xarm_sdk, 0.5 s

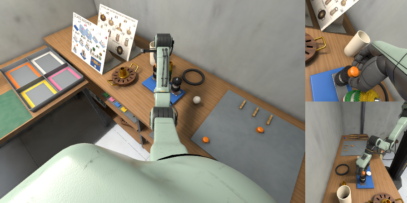R 629 491 159, 0 -1 -100, 77 64 -1, 33, tips 19 30 148, 31 82 149, 8 82 149, -13 49 73. Base. Camera 83 48 767, 42 38 -82, 67 -74 0
arm.set_servo_cartesian([629.5, 491.4, 158.7, -179.5, 0.4, 129.6])
arm.set_gripper_position(246)
arm.move_thumb(19.0, 29.6, 147.9)
arm.move_index(30.7, 81.9, 149.2)
arm.move_middle(7.6, 82.3, 148.9)
arm.move_ring(-13.4, 49.4, 72.8)
base.move(0.0, 0.0, 0.0)

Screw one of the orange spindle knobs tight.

arm.set_servo_cartesian([630.2, 491.0, 158.5, -179.9, 0.0, 161.6])
arm.set_gripper_position(197)
arm.move_thumb(19.4, 32.9, 148.4)
arm.move_index(30.8, 78.9, 150.1)
arm.move_middle(8.2, 79.3, 149.7)
arm.move_ring(-13.4, 48.0, 80.2)
